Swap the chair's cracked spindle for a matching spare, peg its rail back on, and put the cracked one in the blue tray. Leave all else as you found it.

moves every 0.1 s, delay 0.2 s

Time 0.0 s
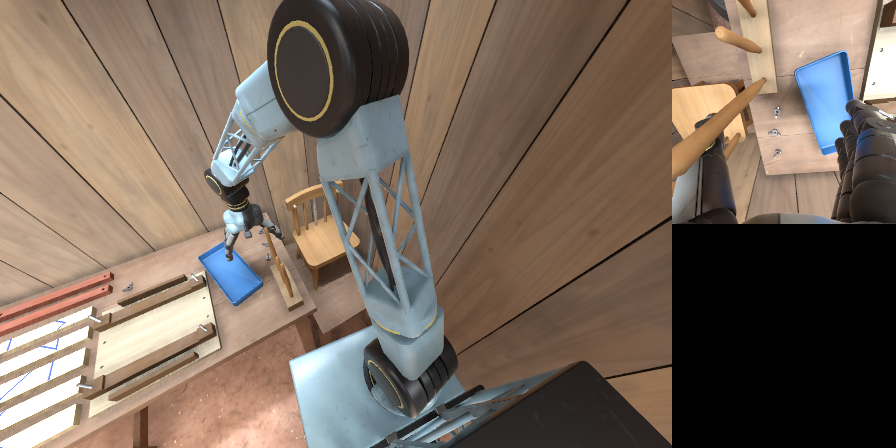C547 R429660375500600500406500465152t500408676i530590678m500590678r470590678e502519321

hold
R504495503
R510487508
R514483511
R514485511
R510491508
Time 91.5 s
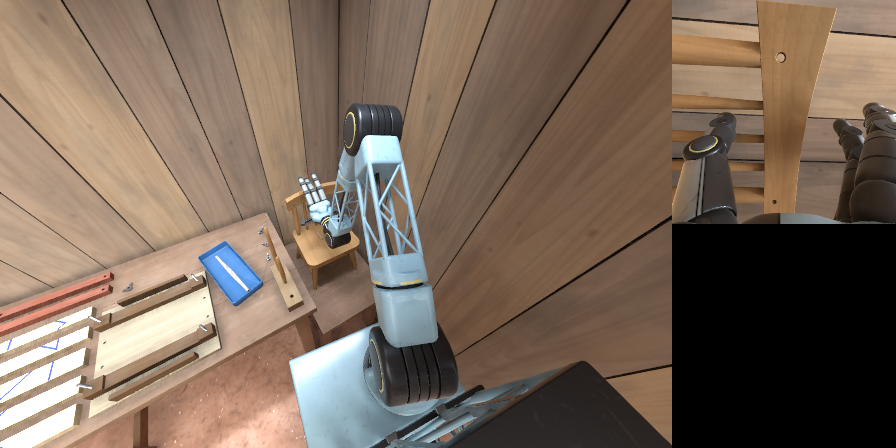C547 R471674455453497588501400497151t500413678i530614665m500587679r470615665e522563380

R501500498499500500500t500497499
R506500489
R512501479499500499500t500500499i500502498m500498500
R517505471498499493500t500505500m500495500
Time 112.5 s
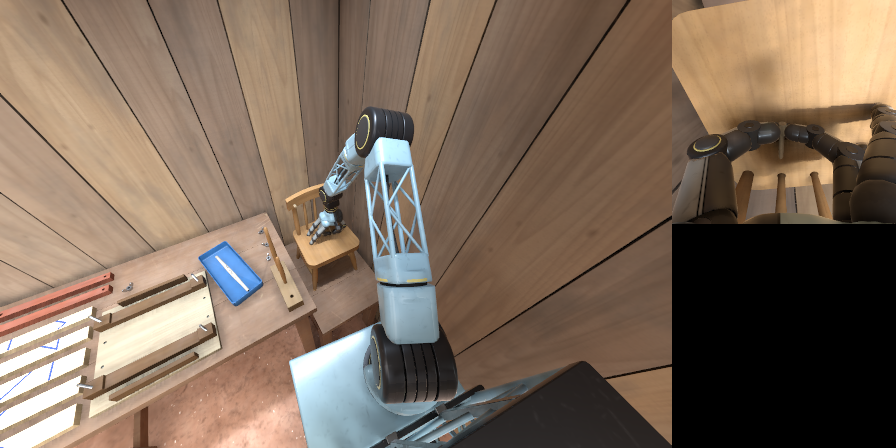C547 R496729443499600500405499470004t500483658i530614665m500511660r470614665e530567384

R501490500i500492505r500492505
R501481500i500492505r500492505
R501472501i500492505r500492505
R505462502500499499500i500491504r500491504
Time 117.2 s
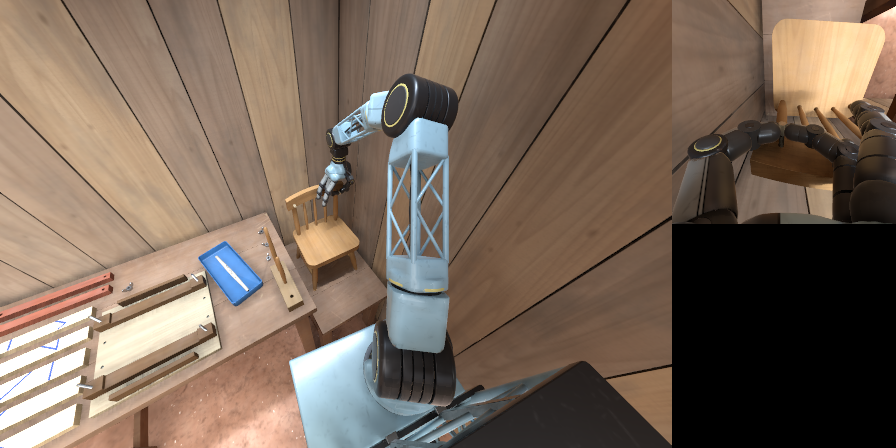C547 R506676462501600499412500453004t500484658i530595676m500511660r470595676e543548370

Rt500499500m500502500
Rt500496500i500513493m500506500r500513493
Rt500493500i500517491m500509500r500517491
Rt500492500i500517490m500510500r500517490
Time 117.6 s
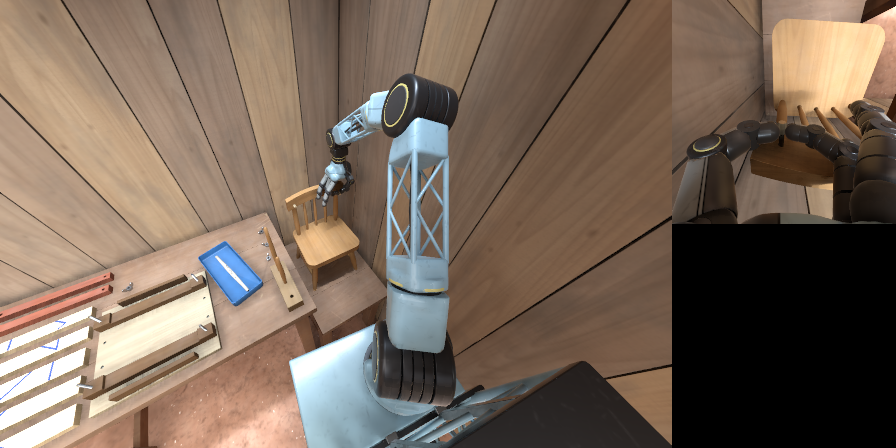C547 R506676462501600499412500453007t500482658i530597675m500513660r470597675e543548370

Rt500495500i500515490r500515490
Ri500513490r500513490
Ri500510492r500511492
Ri500507495
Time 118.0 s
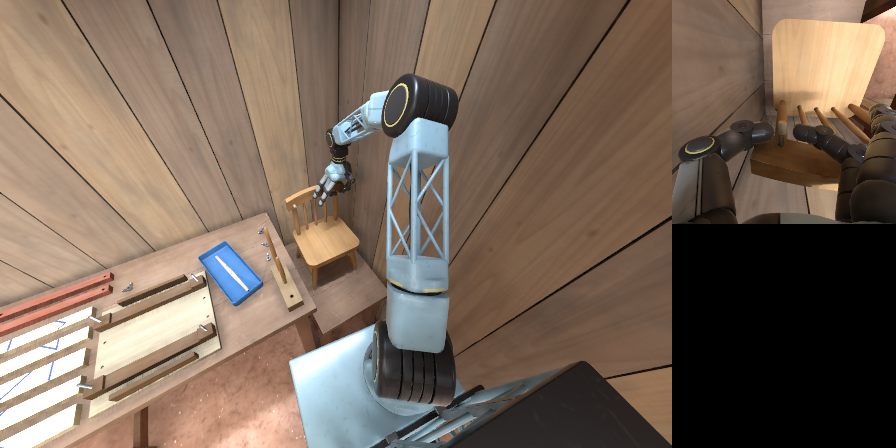C547 R506676462501600499412500453023t500475658i530618663m500522660r470618663e543548370

R502500496i500504497r500503497
R506500489r500501499
R505501484504500503500
R499504483510500506500
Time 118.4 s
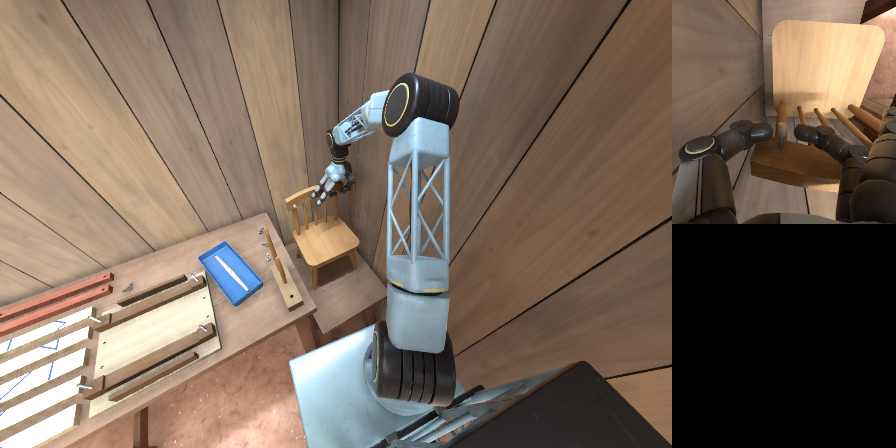C547 R508676460501600499412500453024t500475658i530625657m500523661r470624658e544547369

R494504485514500508500
R492504489514500508500
R492503494511500506500
R494502499507500504500
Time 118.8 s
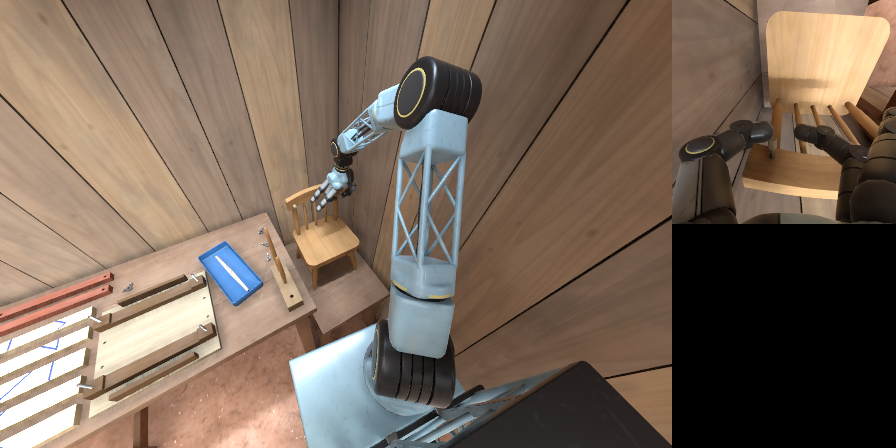C547 R506678454492598516412500453024t500475658i530625657m500523660r470625657e548538360

R496501502
R499501501501500501500
hold
hold
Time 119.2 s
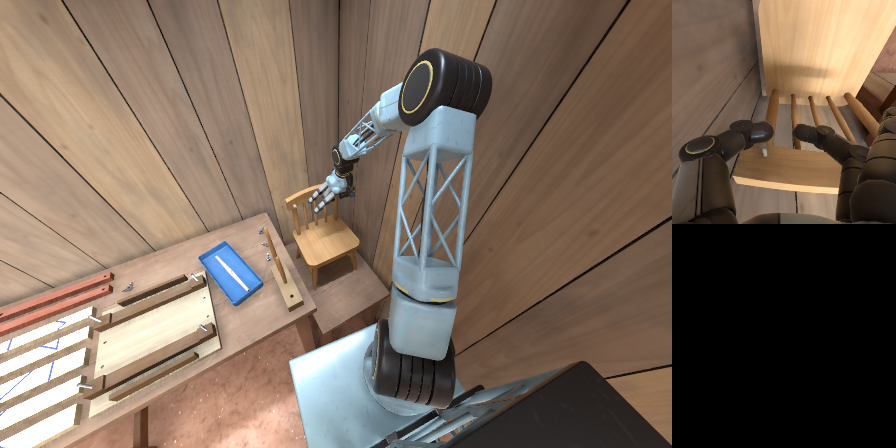C547 R504679454488597522412500453024t500475658i530625657m500523660r470625657e548537358

R500499500
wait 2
R498500502
R497501504
R497501504
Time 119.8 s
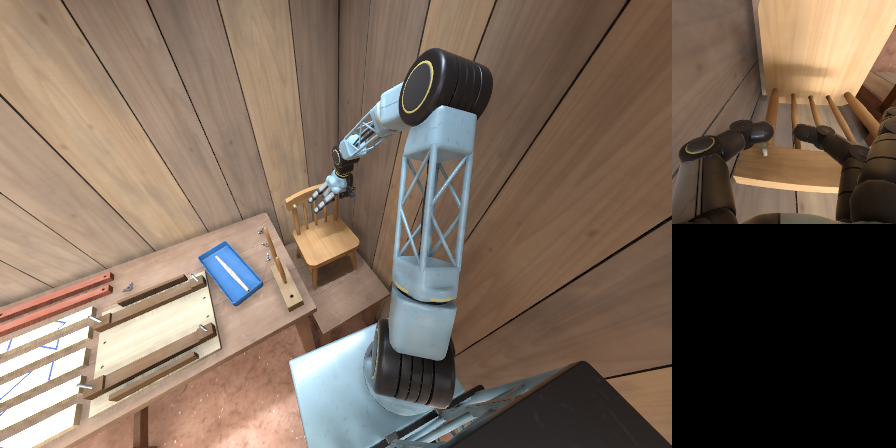C547 R504678454488597523412500453024t500475658i530625657m500523660r470625657e548537358

R498500504
R498499504
R497499505
R497499505
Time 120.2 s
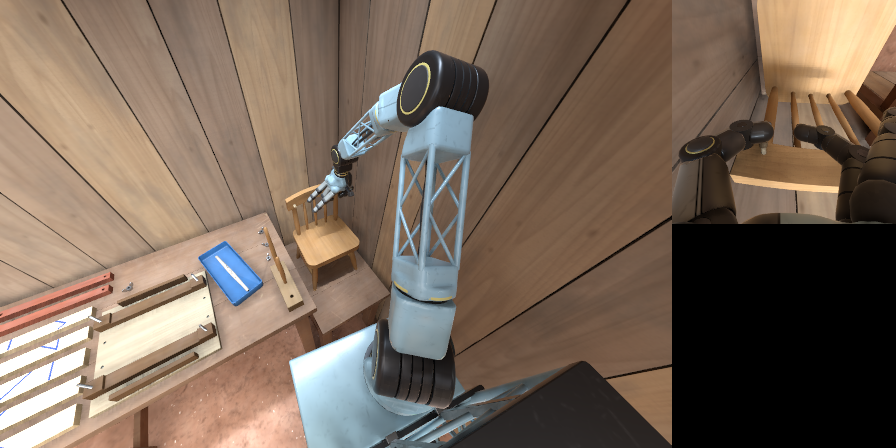C547 R502679456488597522412500453024t500475658i530625657m500523660r470625657e547538360

R497500504
R497501504
R497500505
R497500505
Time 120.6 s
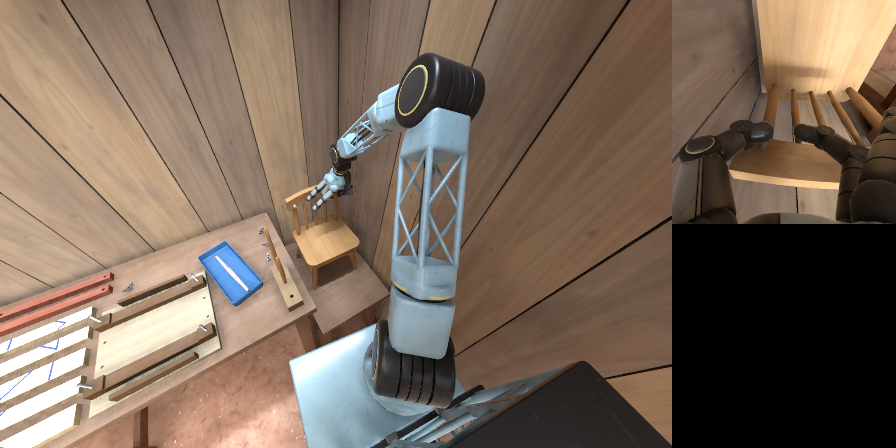C547 R501678458488597522412500453024t500475658i530625657m500523660r470625657e547539361

R497500504
R500500500
hold
hold
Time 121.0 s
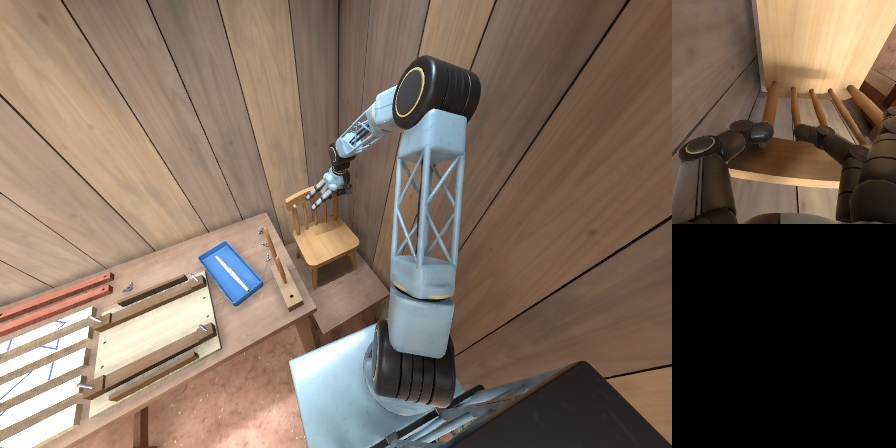C547 R500679460488597523412500453024t500475658i530625657m500523660r470625657e546540362

hold
hold
hold
Rt500501500
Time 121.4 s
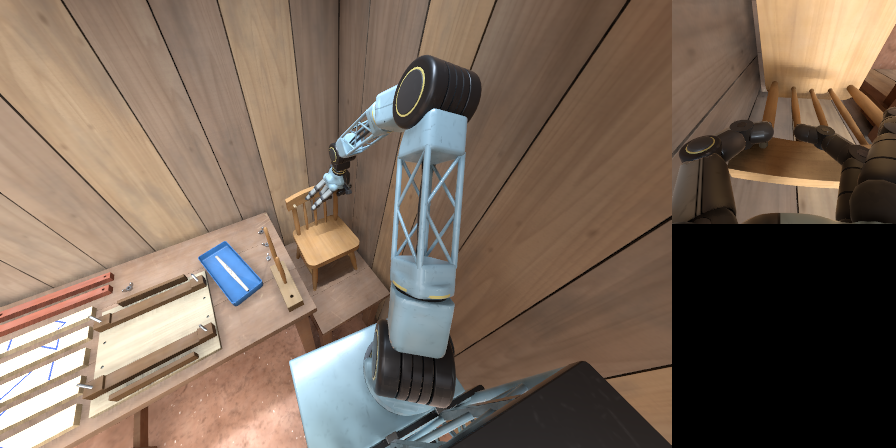C547 R501679459488597523412500453024t500475658i530625657m500523660r470625657e546540361

hold
hold
hold
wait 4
Rt500499500
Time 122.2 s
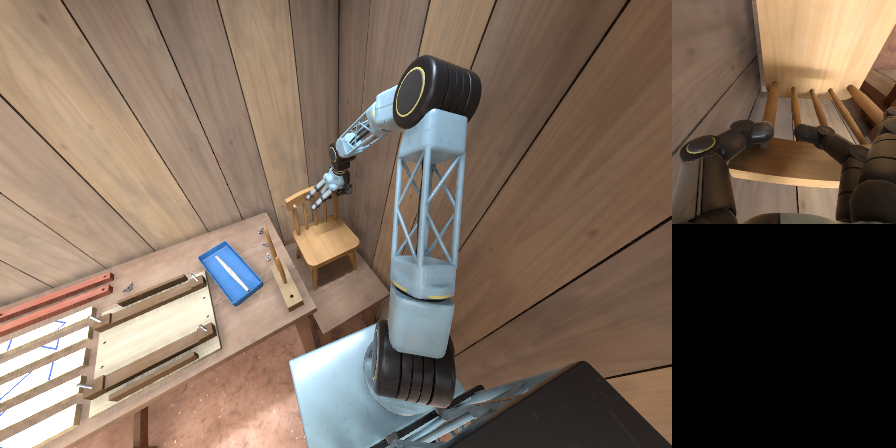C547 R501679459488597523412500453024t500476658i530625657m500523660r470625657e546540361

hold
R500500499
R504500493
R509499484m500501500
R512495472t500496500m500504500
R513491463t500492500m500508500
R509486457t500489501m500510500
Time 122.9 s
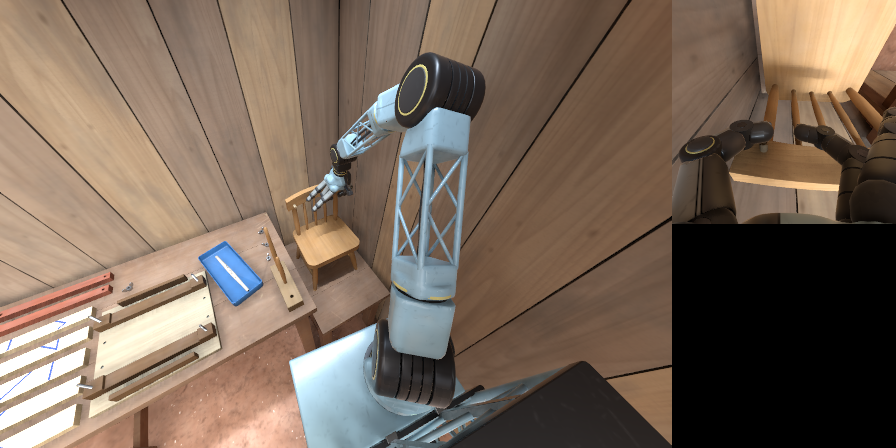C547 R502679456488597523412500453024t500475658i530625657m500523661r470625657e547538359

R503481455t500488504m500511504
R499480457t500488509m500512509
R497481461t500490511m500511512
R497485470m500507508
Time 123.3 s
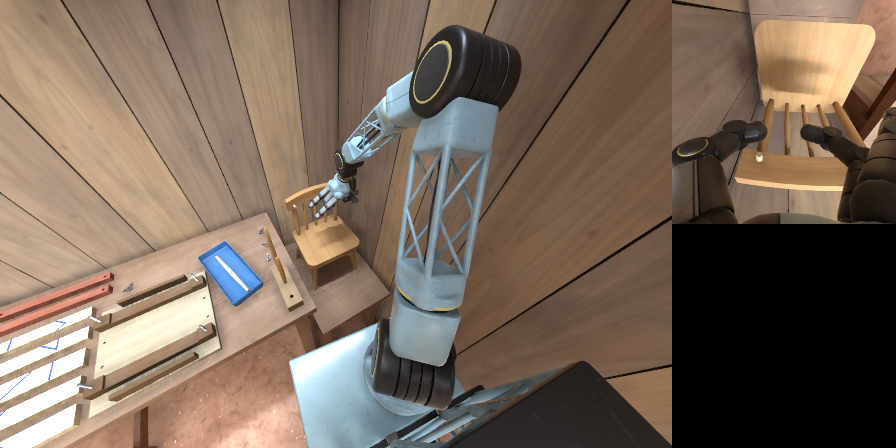C547 R505672437488596523412500453047t500464660i530625657m500534663r470625657e548525342

R498489479
R499494489t500498503
R499498496t500499501
Rt500501499
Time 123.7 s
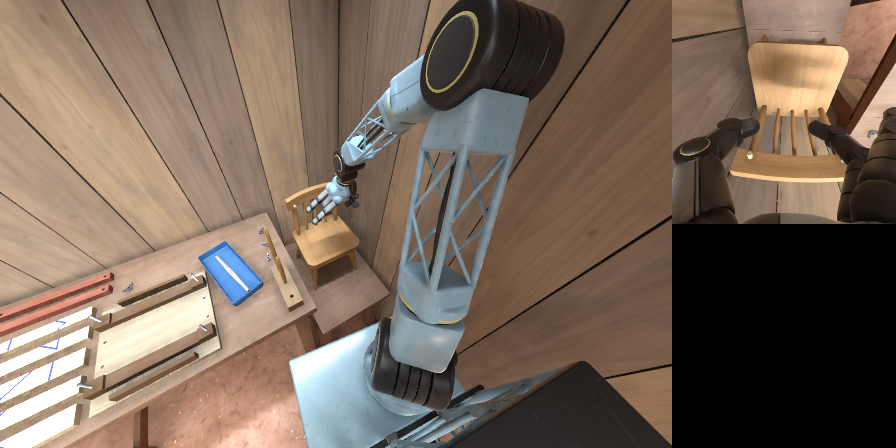C547 R505666425488597523412500453065t500455671i530625657m500543672r470625657e547519332

hold
Rt500501499
hold
hold
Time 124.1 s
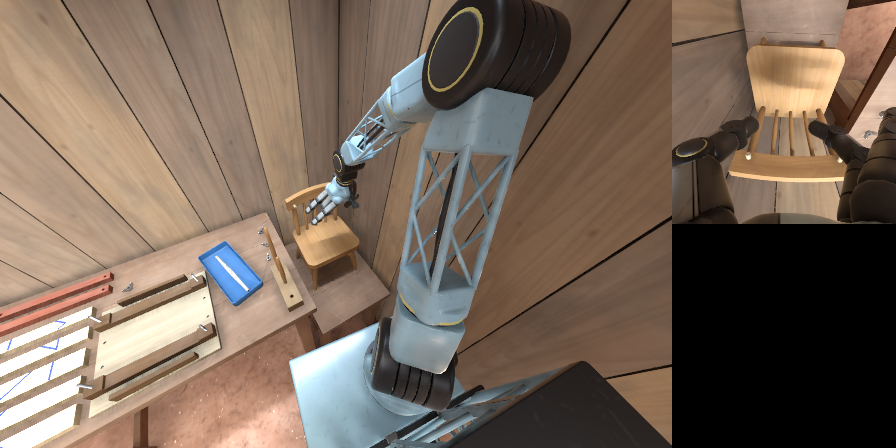C547 R504666425488597523412500453065t500455671i530625657m500543672r470625657e547519332

hold
hold
hold
hold
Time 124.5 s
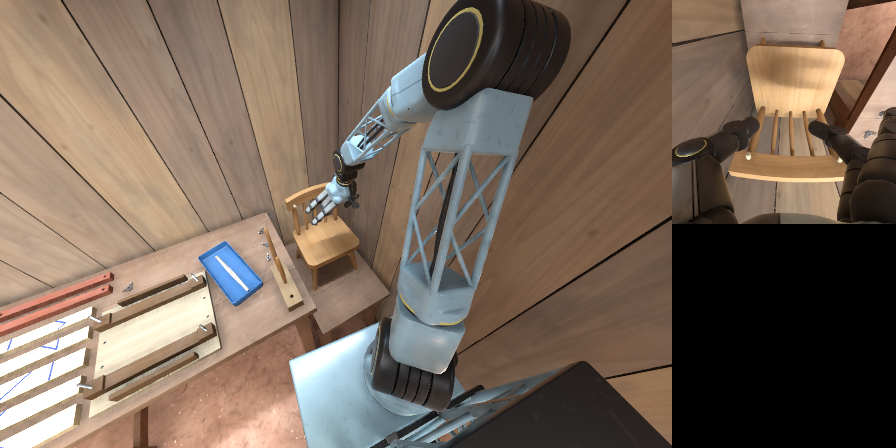C547 R504666425488597523412500453065t500455671i530625657m500543672r470625657e547519332

hold
hold
hold
hold
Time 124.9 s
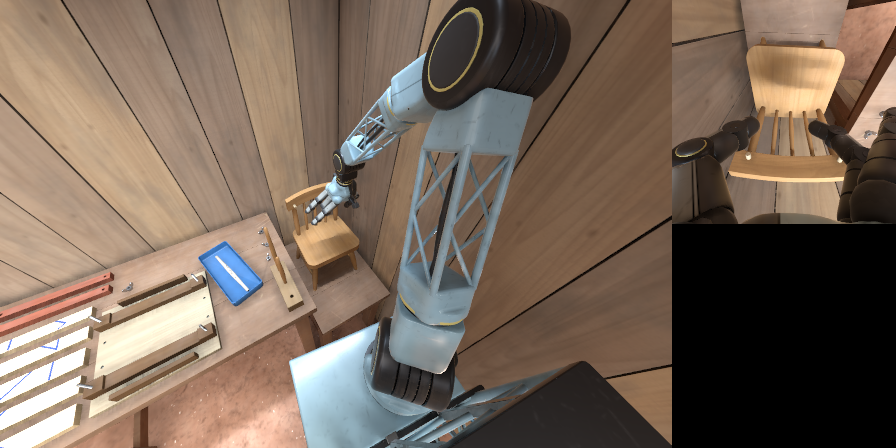C547 R504666425488597523412500453065t500455671i530625657m500543672r470625657e547519332

done
